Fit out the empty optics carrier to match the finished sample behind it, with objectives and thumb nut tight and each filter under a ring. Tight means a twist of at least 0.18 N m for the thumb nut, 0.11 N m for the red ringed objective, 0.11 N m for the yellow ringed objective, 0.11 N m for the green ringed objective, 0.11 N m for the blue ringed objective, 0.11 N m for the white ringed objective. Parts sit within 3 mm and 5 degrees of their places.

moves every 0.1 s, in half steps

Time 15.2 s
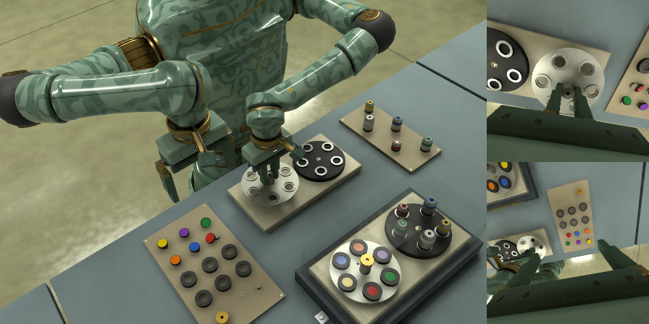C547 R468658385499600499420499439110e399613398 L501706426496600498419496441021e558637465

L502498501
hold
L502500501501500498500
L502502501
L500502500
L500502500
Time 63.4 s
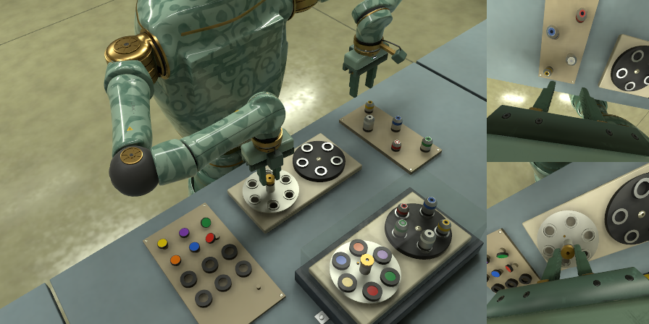C547 R499711425501600501592498539025e439650387 L565693487496600499419496441047e599637551

R500500500500580500500
R500498500500578500500
R500498500500578500500
R500498500500578500500
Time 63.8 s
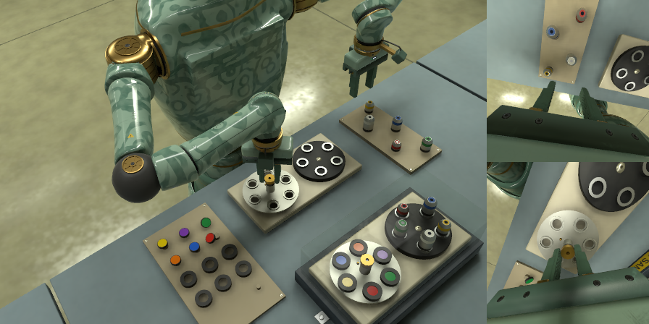C547 R498711425501600500598499481025e438655387 L565693487496600499419496441047e599637551

R500500500500578500500
R500500500500580500500
R500500500500580500500
R499500502500578500500
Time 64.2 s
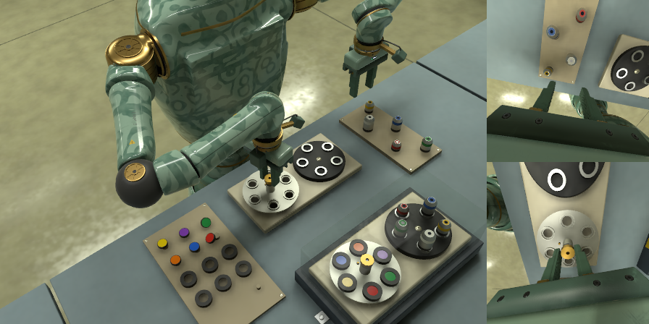C547 R498711426501600499570498429025e438660388 L565693487496600499419496441047e599637551

R499500502500578500500
R499500502500578500500
R499500502500578500500
R499500502501560498500
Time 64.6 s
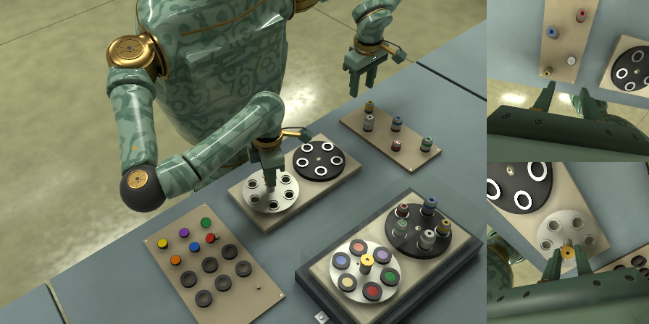C547 R497711427500600498519498402025e438665389 L565693487496600499419496441047e599637551

R500500500501530498500
hold
hold
hold
R500500500500500500515
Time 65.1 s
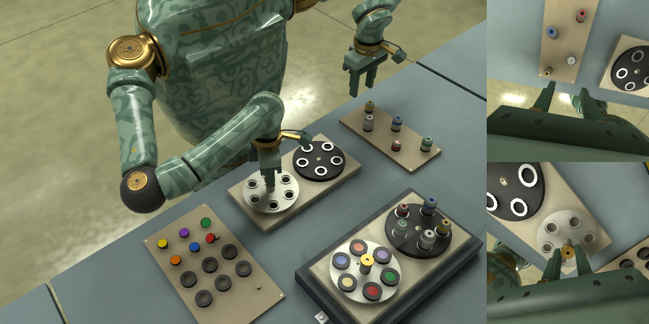C547 R497711427501600498512498401025e438667389 L565693487496600499419496441047e599637551

hold
hold
hold
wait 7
R499498502500486500500
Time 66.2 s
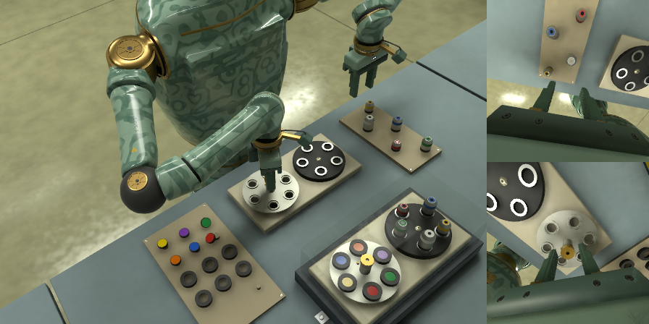C547 R497711427501600498512498401040e438667389 L565693487496600499419496441047e599637551

R499498502500462500500
R500498500500444500500
R500500500500440500500
R500500500500438500500
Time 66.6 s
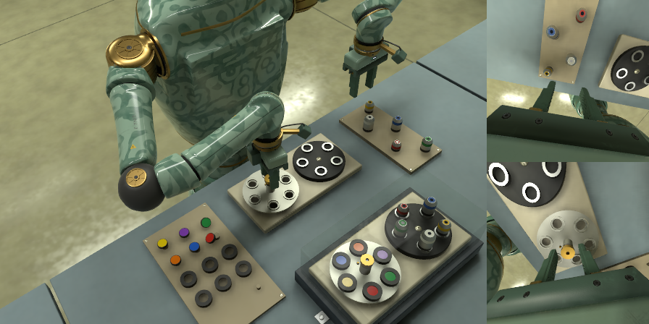C547 R498711426501600499546498411040e438663389 L565693487496600499419496441047e599637551

R497500501500438500500
R497498501500440500500
R499498502500440500500
R502498501500440500500
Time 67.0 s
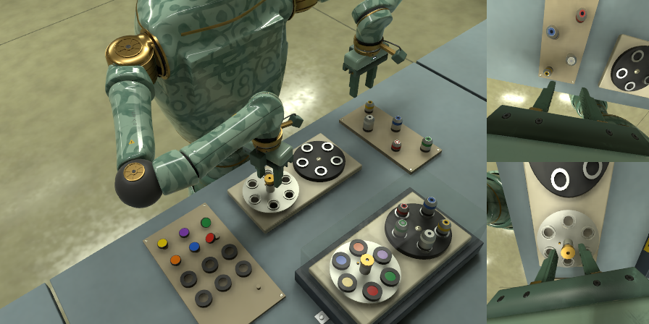C547 R498711426501600499581498442040e438659388 L565693487496600499419496441047e599637551

R500500500500438500500
R498500499500438500500
R498498499500440500500
R500498500501440498500
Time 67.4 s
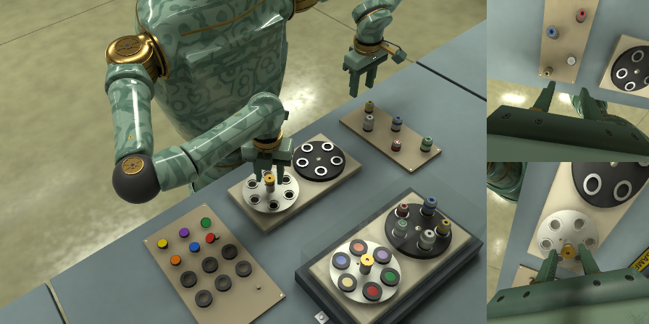C547 R498711425501600500599499485040e438655387 L565693487496600499419496441047e599637551

R500498500501440498500
R499500502500440500500
R499500502500438500500
R500498500498438499500
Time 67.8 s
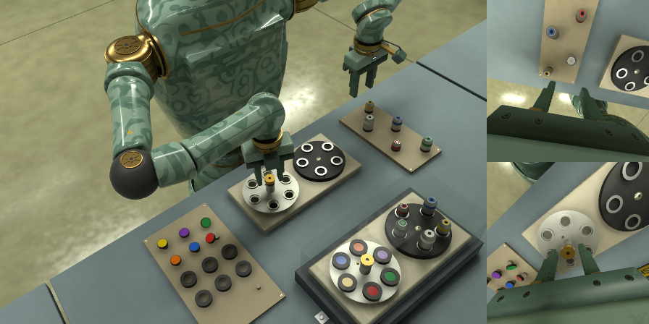C547 R499711425502600501595498531040e438651387 L565693487496600499419496441047e599637551

R499498502498440499500
R499500502500440500500
R500500500500438500500
R500498500500438500500
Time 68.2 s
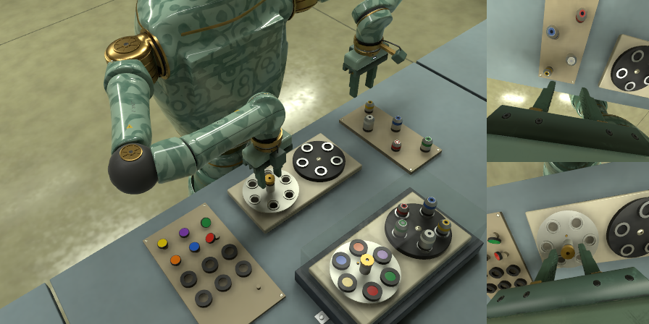C547 R500711425501600501571498570040e439647387 L565693487496600499419496441047e599637551

R500498500500440500500
R498498499500440500500
R499498502500440500500
R499500502500440500500
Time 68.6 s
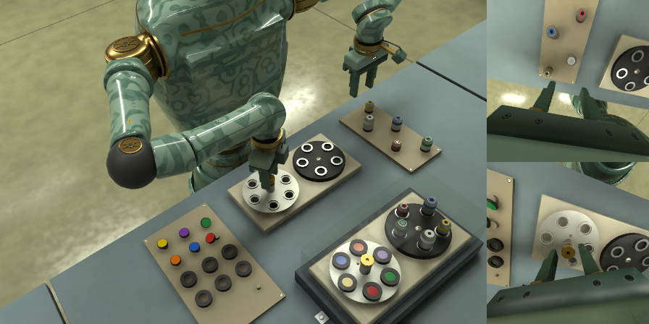C547 R500711426500600502533498595040e439644387 L565693487496600499419496441047e599637551

R500500500500438500500
R500498500500438500500
R499498502500454500500
R499500502500478500500
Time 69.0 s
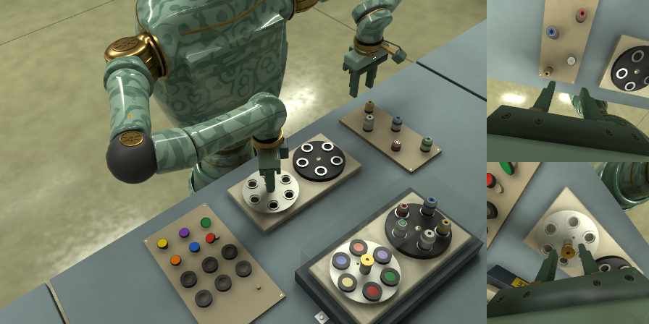C547 R500711427500600502491498600040e440640387 L565693487496600499419496441047e599637551

hold
hold
hold
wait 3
R498498499500500500496
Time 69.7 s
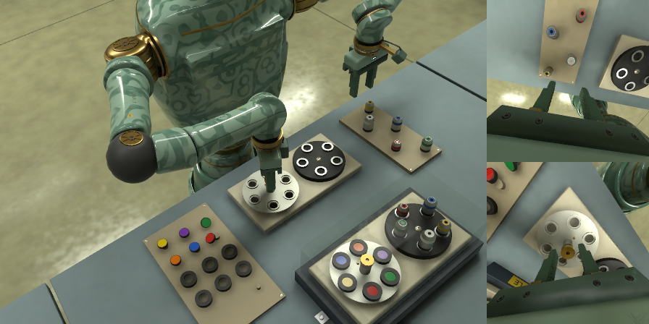C547 R501711427500600502488498599040e440640387 L565693487496600499419496441047e599637551

hold
R499498502500500500496
hold
R499500502500500500496
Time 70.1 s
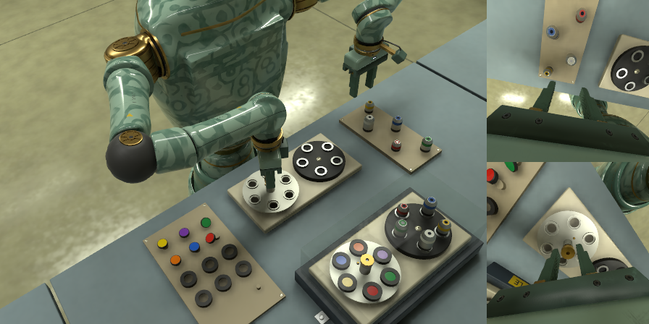C547 R500711427500600502488498599032e440640387 L565693487496600499419496441047e599637551

R500500500
R500500500500500500496
hold
R500500500500500500496
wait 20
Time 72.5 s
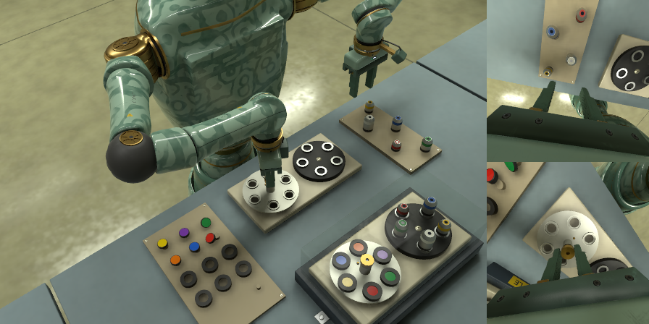C547 R500711427500600502488498599025e440640387 L565693487496600499419496441047e599637551

R500498500500518500500
R500498500500550500500
R500500500500572500500
R500500500500578500500
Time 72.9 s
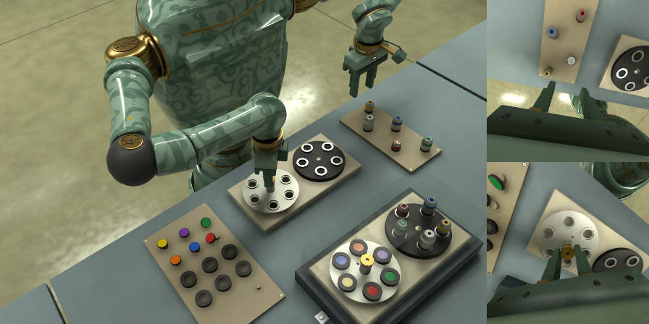C547 R500711426500600502520498598025e440643387 L565693487496600499419496441047e599637551

R500498500500578500500
R500498500500578500500
R500498500500578500500
R500500500498580499500
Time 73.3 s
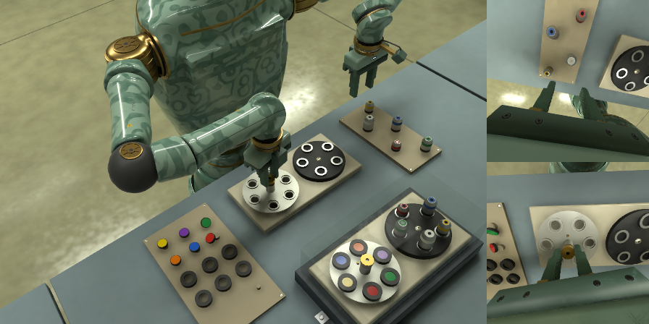C547 R500711426501600502571498570025e439647387 L565693487496600499419496441047e599637551

R500500500498580499500
R500500500500578500500
R500498500500578500500
R500498500500580500500
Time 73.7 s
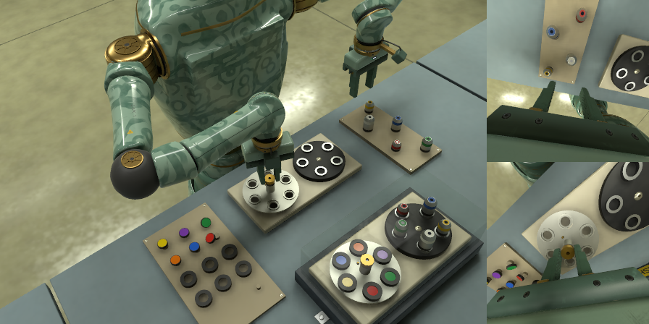C547 R499711425502600500598498517025e438652387 L565693487496600499419496441047e599637551

R500500500501580498500
R499500502501578498500
R499500502500578500500
R499500502502580501500
